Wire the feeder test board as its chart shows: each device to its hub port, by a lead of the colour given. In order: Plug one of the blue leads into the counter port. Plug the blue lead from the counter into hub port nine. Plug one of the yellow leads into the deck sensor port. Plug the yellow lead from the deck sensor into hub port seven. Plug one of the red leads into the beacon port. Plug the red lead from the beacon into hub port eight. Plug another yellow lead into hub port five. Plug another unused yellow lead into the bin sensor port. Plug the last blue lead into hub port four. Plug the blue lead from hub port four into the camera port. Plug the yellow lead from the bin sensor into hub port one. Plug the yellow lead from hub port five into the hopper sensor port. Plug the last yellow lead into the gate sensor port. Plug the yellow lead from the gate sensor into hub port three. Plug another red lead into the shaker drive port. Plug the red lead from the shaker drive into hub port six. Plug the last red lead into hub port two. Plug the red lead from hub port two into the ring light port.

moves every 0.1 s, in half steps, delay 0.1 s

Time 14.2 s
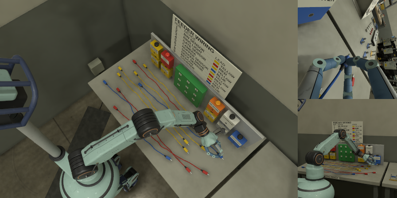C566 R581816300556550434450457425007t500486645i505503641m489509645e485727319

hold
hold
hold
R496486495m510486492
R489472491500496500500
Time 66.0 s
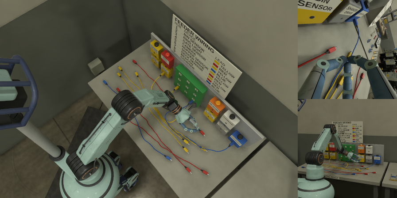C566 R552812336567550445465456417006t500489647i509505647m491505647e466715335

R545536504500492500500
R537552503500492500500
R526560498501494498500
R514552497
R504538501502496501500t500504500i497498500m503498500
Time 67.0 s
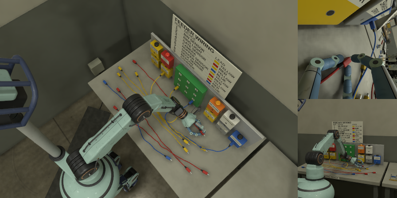C566 R562829337571550450470457415020t500482646i516509646m484510646e475729337

Rt500514492i481489488m519488488
Rt500516491i480489486m521487486
Rt500512494i491495494m514487490
R498496499t500513493i489494493m517485488
R500492500t500514493m517485487
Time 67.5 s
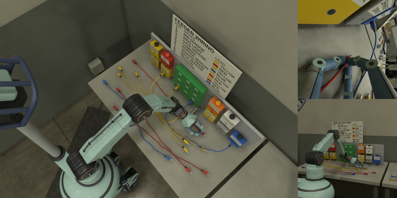C566 R562829337571550450470457415007t500487645i506503641m489510645e475729337

R500480500i489494493m517484487
R500468500t500514492i490494493
R500456500
R500452500
R500456500
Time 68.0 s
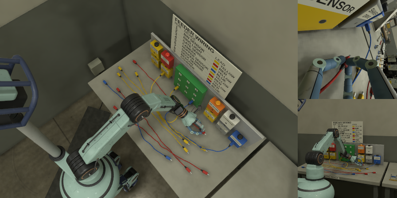C566 R562823337571550450470457415006t500487645i505503641m489509645e473724336

R501466498m517483486
R501482498
hold
hold
R492492494
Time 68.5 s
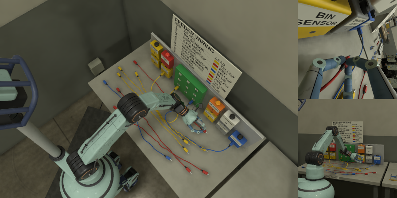C566 R562815336571550450470457415006t500486645i505503641m489509645e471719334

R481482485500498500500i491495494m517482486
R469472477498490499500
R461468472499480497500
R455466470499472497500
R453464469498468499500
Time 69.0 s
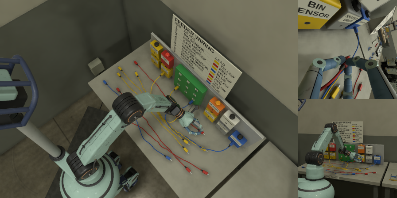C566 R556810332575549456477457413006t500486645i504502641m488509645e466710330

R456462469498466499500m516481486
R456460469499466497500
R459458471499466497500
R463454476499464497500t499515492i493496495
R471456483499466497500t499518490i490495493m520480483
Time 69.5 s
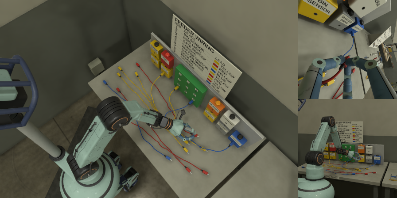C566 R545800325586547481504456410006t500486645i504502641m488508645e455694317

R477460492499470497500t499520488i487493491m522479480
R484464499499474497500t499519489i489494492m521479481
R492466502499476497500t499516491i494497496m517481485
R500466507499476497500t499516491
R507466512501474498500t499516491
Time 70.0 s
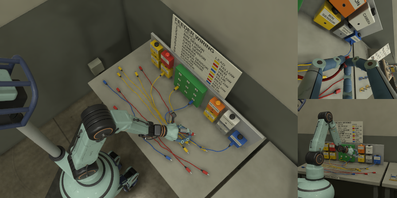C566 R539789324590544505527455415006t500486645i503502641m488507645e445684307

R514466519501472498500t499516491
R522466524501470498500t499518490i493497496m519480484
R530470532501468496500t499518490
R536476536501466496500t499520488i491495494m522479481
R540486538502464497500t499522486i488494491m524478477
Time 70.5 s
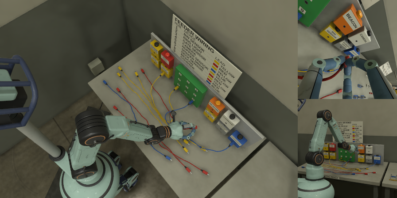C566 R543780330586542528547454424006t500486645i503502641m488507645e442682301

R543494540502464497500t499524485i487493490m526477476
R547506541502464497500t499523486
R547516541501468498500t499523485i488493491
R546530540503478499500
R541540536503488499500
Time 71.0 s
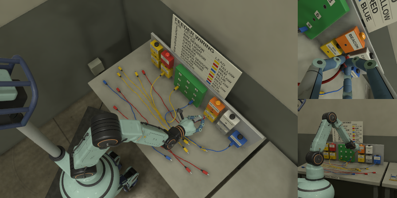C566 R555779341574540554567454442005t500486645i503501641m488507645e454687300

R530536527
R518526517t499523485i489494492m526476475
R507512507t499521487i492495494m523477478
Rt499516491i498499499m518480484
R500500500t499517491
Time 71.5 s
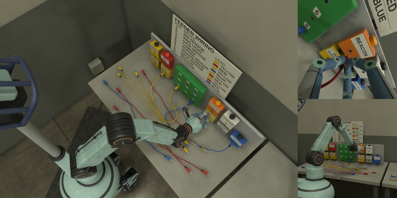C566 R562787348571539558570454445005t500486644i503501641m488507645e464695303

Rt499517490m518479483
Rt499517490i498499499
R502500501t499518490
R510502507500492500500t499518490i499499499
R518504512500486500500t499518490
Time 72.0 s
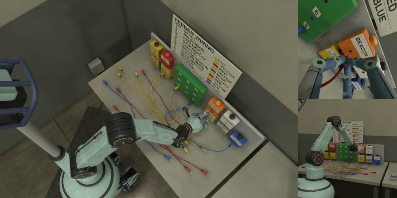C566 R562787348571539559570454446005t500486645i503502641m488507645e464695303

R518504509500490500500t499518490
R512500508t499518490i499499500
R507498507t499518490
R509500508t498518490
R511500509t498518490
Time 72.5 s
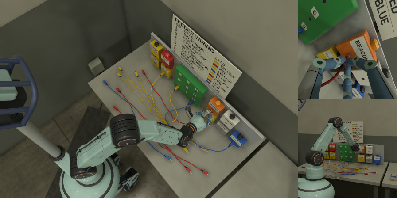C566 R566788351567539563573454450006t500486645i504502641m488507645e467697303

R513500509t498518490
R513500509t498520488i496497498m521478480
R513500509t498523486i494496496m524477477
R514500512t498525484i491494494m526476474
R516502513t498523486
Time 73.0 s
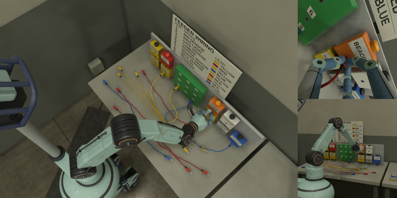C566 R567787352567539563574454450005t500486645i504501641m488507645e468698304

Rt498522487m524476477
Ri482490485m527484479
R507502504
R502500501
R499500497
R499502497
